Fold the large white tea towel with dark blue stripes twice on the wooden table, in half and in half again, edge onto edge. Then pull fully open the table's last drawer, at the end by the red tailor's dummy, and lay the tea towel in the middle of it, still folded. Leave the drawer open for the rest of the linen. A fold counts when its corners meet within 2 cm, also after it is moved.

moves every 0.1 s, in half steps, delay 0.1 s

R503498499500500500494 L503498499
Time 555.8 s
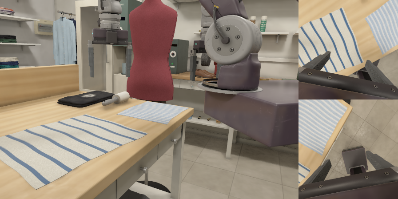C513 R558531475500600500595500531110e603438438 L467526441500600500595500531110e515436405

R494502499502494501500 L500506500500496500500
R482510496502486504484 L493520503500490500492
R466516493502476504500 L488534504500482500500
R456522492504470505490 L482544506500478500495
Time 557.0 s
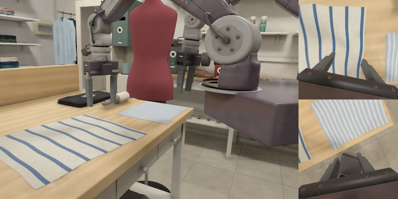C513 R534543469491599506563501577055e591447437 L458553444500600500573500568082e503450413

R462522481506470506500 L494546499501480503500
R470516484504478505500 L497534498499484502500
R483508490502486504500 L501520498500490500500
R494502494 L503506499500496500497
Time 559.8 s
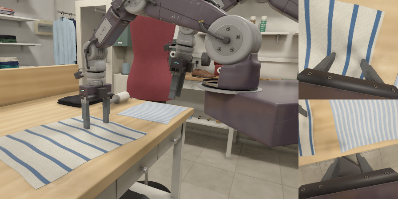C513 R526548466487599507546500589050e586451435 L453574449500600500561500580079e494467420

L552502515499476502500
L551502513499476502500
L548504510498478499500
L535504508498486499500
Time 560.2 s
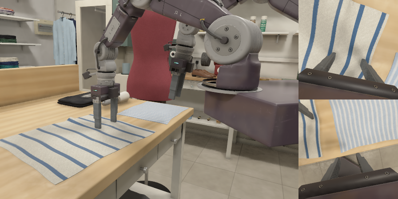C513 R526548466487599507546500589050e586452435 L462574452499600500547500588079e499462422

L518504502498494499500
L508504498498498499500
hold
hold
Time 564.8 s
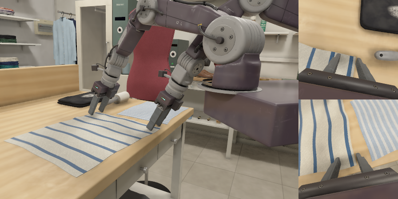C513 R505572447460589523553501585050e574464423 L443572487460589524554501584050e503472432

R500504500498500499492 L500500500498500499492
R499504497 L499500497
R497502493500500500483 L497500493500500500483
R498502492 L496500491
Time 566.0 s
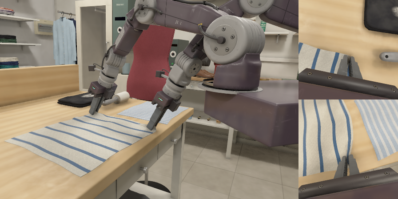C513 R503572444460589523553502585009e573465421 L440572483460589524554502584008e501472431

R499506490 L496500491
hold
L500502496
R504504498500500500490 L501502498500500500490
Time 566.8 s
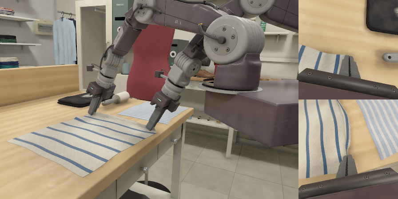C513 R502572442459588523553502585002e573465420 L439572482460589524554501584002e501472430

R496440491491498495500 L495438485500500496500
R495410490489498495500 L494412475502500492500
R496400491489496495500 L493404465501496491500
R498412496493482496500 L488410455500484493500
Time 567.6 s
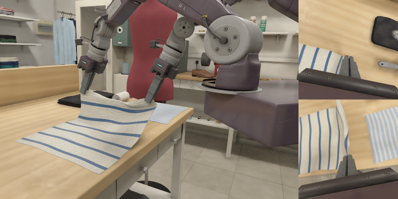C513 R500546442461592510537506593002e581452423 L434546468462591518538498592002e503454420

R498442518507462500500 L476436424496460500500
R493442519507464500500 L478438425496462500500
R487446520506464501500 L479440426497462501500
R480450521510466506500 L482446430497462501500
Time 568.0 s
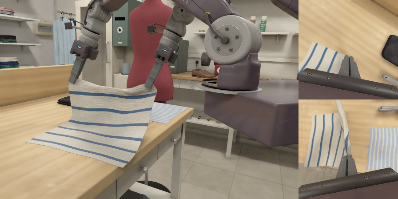C513 R499533446460591503510501599002e584450426 L428533453460591505511500599002e504449414

R476454523515468514500 L486452435497462501500
R470454522516470519500 L488454439499462502500
R468456522516470519500 L490456440499464502500
R463456522516470519500 L491456438500466500500
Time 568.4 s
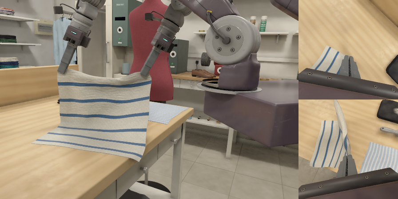C513 R493523451452588501487492599002e585450429 L424523440460591493484500599002e504446410

R461458521516470519500 L491456438500464500500
R461458521516470519500 L492458441500464500500
R460458520516470519500 L492458441497464501500
R461456518516470519500 L493456442497466501500
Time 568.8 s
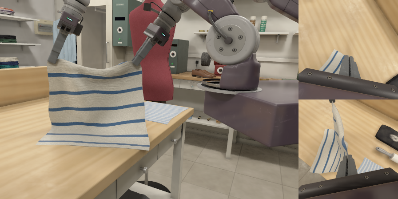C513 R485515456441581499467478592002e584452432 L422514427463591484459500591002e503446407

R460458515518472520500 L497456444499466502500
R461460514520476521500 L501458449501468503500
R461460514523482524500 L503460457501472503500
R463462515528488524500 L504464463501476506500
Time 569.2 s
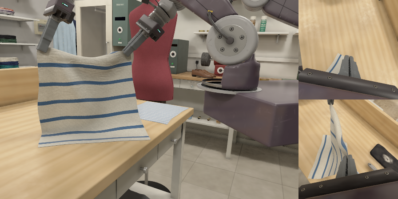C513 R476506459431573496454461580002e581458436 L420505416467591475438499579002e500447405

R463464515529492525500 L504466467502476508500
R462464512529492525500 L507464469502478508500
R461464509529492525500 L508464472502478508500
R464464509529492525500 L507464474502478508500
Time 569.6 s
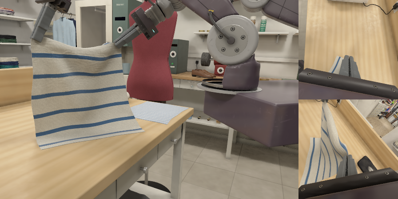C513 R467499463420560503456438566002e581459435 L420498409468590471426495567002e500446403

R468464506529492525500 L506466475502478508500
R471464506529492525500 L506468478503480507500
R474464505528492524500 L507468481503480507500
R475460506520494521500 L506460483501486510500
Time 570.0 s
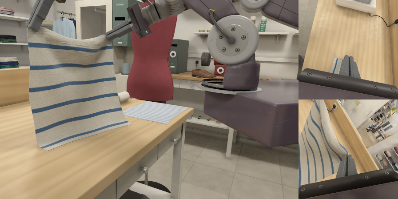C513 R459492465411544509465419548002e580459434 L421491404467589468417489555002e500445402

R478452505510498518500 L505452484502494513500
R483442504504498517500 L502442489502500515500
R494438499501498514500 L503440495501502514500
R512460491496496502500 L517460492500500504500
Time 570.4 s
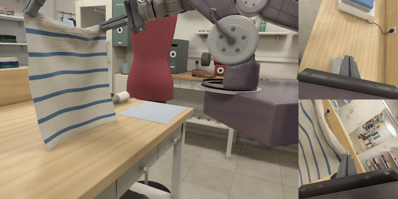C513 R454482466406531510475411539002e578463435 L421481401462586467415481549002e503442400

R531486484493496489500 L533488485498498492500
R546508479490494478500 L544510478498496485500
R555522475488492469500 L552522473497496482500
R562532472486492466500 L558530470497496482500
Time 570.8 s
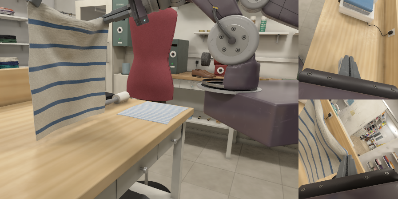C513 R458478463407537506469415542002e581458434 L426477398465587466414484549002e506440399

R564538469486490466500 L564534469499496483500
R564540469484490465500 L563536470499494483500
R564542469484490465500 L563538470501496484500
R565550470484490465500 L561546469499498490500
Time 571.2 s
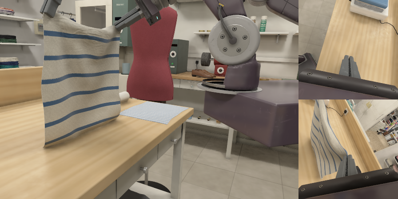C513 R470485458418558495448430548002e584454435 L438485392476590464412496547002e513434395

R568558466485490463500 L564556469500498496500
R570568466485490463500 L567564468
R570576466488490462500 L568570469
R568580466488492462500 L567576468
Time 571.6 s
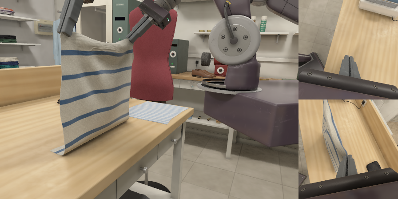C513 R483497451436575483429451550002e584454435 L450497386480591463411499546002e524428390

R565584467488492462500 L564582469499500497500
R565586467487492464500 L563586470
R564588469489492465500 L561586469
R560588471489492465500 L560586471
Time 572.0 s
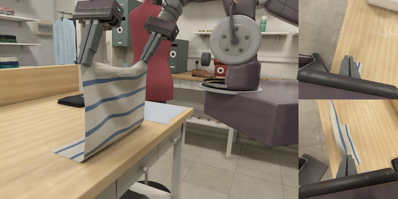C513 R496515444459587473417476549002e582457436 L463514379481591463411500546002e532425386

R551588478489492468500 L550586476
R518588494496496483500 L516586493
R479588511503500502500 L478586512
R452588525508504514500 L452586525
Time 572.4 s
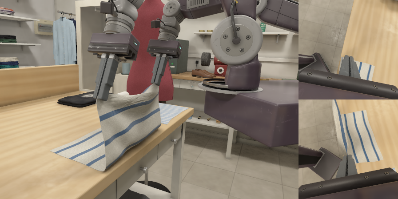C513 R505534440478591465411496546002e578466437 L471533374481591463411500546002e528426387

R443584528509506520500 L444584529
R451570526509504520500 L451570526
R466552521508504517500 L465552519
R483526513 L483526508
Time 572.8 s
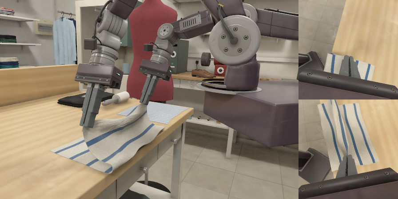C513 R495552445468590470413485548002e574477439 L461551380482591463411501545002e509436394

R495506504503502507500 L496506502
hold
R503496499502500501500
hold
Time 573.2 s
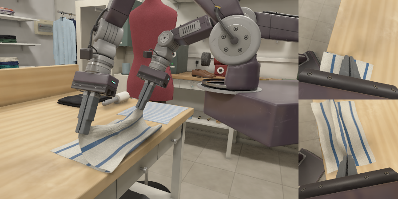C513 R492556447463589473415479548002e574479439 L459555381481591463411500546002e505439395

hold
hold
hold
R483504516507502511500 L484504514500498500500
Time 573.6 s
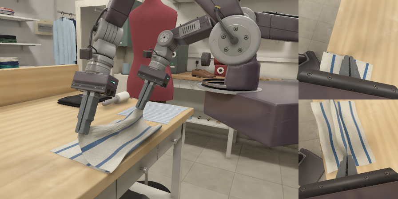C513 R492556447463589473415479548002e574479439 L458555381481591463411500546002e505439395

R462510531514504520500 L468512530500496500500
R449514541517504527500 L458518538500496500500
R446516542518504528500 L455520538502496501500
R455514536518504525500 L462518531
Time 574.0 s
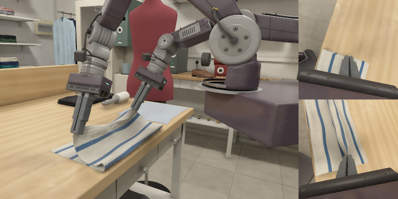C513 R485558452453586481419466548002e573481440 L453557386483591463410501544002e501444399

R465512526515504521500 L471514524
R472512518512504519500 L475514518
R477514514509504515540 L478514512502500501540
R486510508506504509540 L487510506502500501540
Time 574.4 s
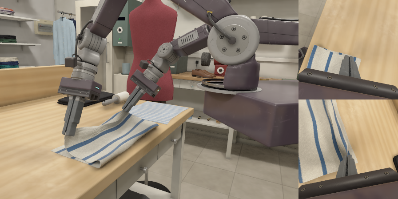C513 R477561458440580491426450545002e573485440 L445561392483591463410500543002e496450402

R496502502502502504540 L496502500500500500540
R503498499500500500514 L501498498500500500523
hold
hold
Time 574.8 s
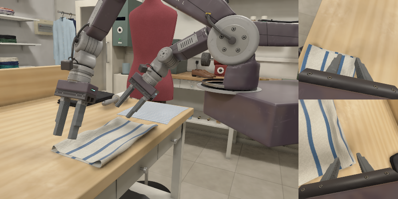C513 R475563460437578494429446545052e572487440 L443563393483591463410500543044e494452403

hold
hold
R510498495497510498500 L508498514501510498500
R516496493493520496500 L513496532500520496500
R521496492490526494500 L518496544501528494500
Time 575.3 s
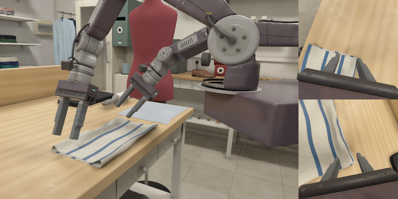C513 R475563460438578494429447547052e572486439 L443563394483592464411501545052e495452403

R525496490489530491500 L518496551502532492500
R525496490487532490500 L519498554504534490500
R525496490487534490500 L519498554504536490500
R526498488487534490500 L520498555504536490500
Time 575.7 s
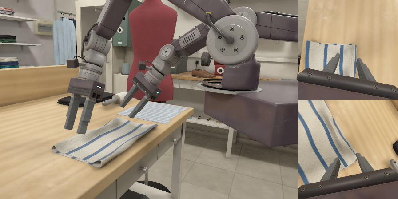C513 R479562458442581501439456565052e572478436 L447562405480593469423505564052e498450407

R526498488487532490500 L520496555504534490500
R527496491487532490500 L520496555502534489500
R527496491487534490500 L520496555502534492500
R527498491487534490500 L520498555502534492500
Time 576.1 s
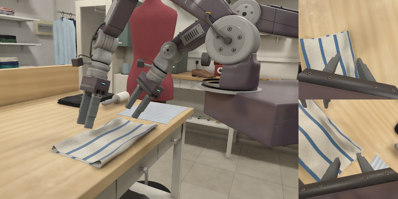C513 R484562456448585506454466582052e573473433 L451562417480595475443509581052e501450411

R526498488487534490500 L521498553504534490500
R526498488487532490500 L520498555504536490500
R526498488486532492500 L520496555504536490500
R526496488486534492500 L521496553504534490500
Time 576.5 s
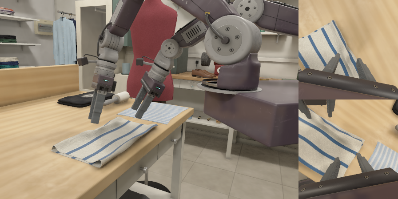C513 R489562454457590510474477594052e573471430 L455562428480596482466510594052e504449414

R526496488487534490500 L521496553504534490500
R526498488487532490500 L521498553504534490500
R526498488487532490500 L520498555504534490500
R527496486486534489500 L520498555504534490500
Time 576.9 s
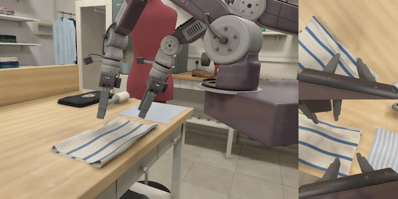C513 R494562451465593510496487599052e573469428 L459562440483598488492510599052e506450418

R526496488487534490500 L521496553502536492500
R526496488487532490500 L521496553502536492500
R527496486486532492500 L523496554502534489500
R526496485486532492500 L523496554502534489500
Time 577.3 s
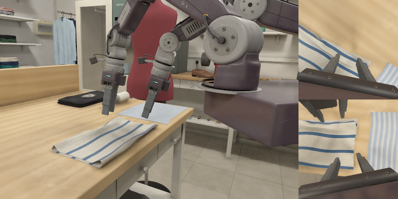C513 R499561449474596509520496598052e573469428 L463561452487599493518509598052e507452422

R524498487487532490500 L521498550504534490500
R522498488489526491500 L519498542504528493500
R518498490491520495500 L513498532503520495500
R510498495495510497500 L508496517502512497500
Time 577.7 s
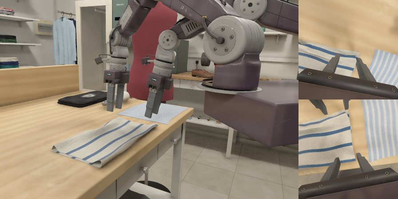C513 R504561446482598505541503591052e573468427 L467561462493600497541506591052e508456426

hold
R503498499500500500500 L503498499500500500500
hold
hold
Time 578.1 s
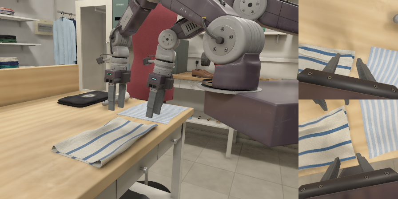C513 R505561446483599503546505589052e573469428 L468561465494600498546505589052e508457427

R502518501 L506518499
R501538506501500498504 L508538498500498500504
R500544507 L508544498
R499536506 L506536499
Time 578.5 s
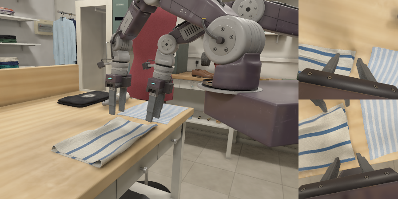C513 R505566447484599504546504589052e572472428 L469567465494600498545505589056e507459428

R499528502 L503528499502500501500
R500522500 L504522498
R501512498
L503502499
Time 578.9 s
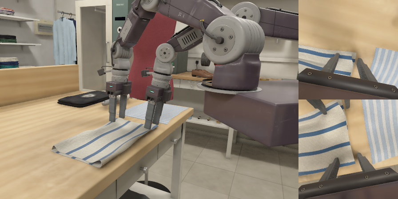C513 R504572447485599504546504589056e570477429 L469573465494600498545504589056e506463429

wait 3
L501498498
R503502499 L501500498
R501506498 L501504498
R501506498501498503500 L503504499
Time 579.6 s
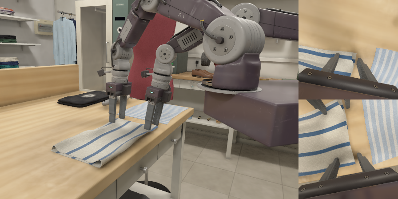C513 R504573447484599504546504589056e570478429 L469573465494600498545504589056e506463430

R501506498 L503506499
hold
R500508500498500499490 L501506498501502498491
R498506496 L499506494498502499500
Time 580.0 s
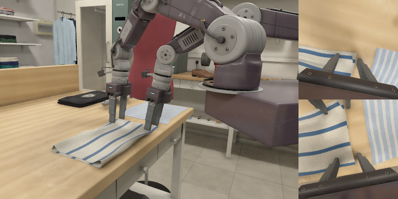C513 R504573447483599505545503589056e570478429 L469573465494600499545504589056e505464430

R496506491497500501482 L498504492497500501481
R494506487496500502500 L496504491
R495506485496500502490 L496504488497500501490
R494506482496500502500 L495504485
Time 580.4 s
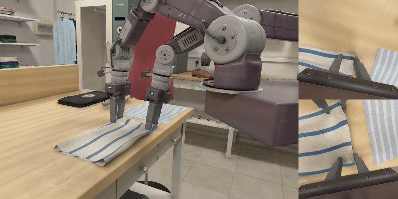C513 R503573447484599504545504589028e570479429 L469573463494600498546505589027e505464429

R494504482496500502490 L496504488497500501490
R493504481496500502500 L495504485499500502490
R495504485496500502491 L496504488499500502492
R495504485 L497504486
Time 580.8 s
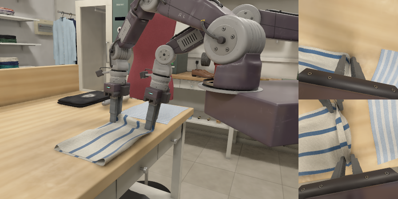C513 R502573444482598502545507589009e570479428 L467573461493600496546506589017e504464429

R497506489498500499495 L497504486500500500491
R498504487 L497504489500500500500
R498504487500500500500 L497504489498500499495
R499506490 L499504490
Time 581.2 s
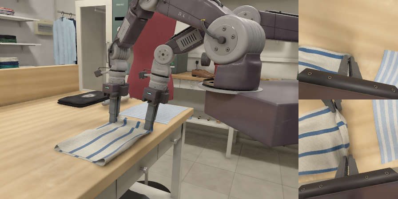C513 R501573442482598501545507589006e569480427 L466573459493600496546507589004e504463428

L500504493500500500500
hold
hold
R505482503504500498500 L505482503503500499500
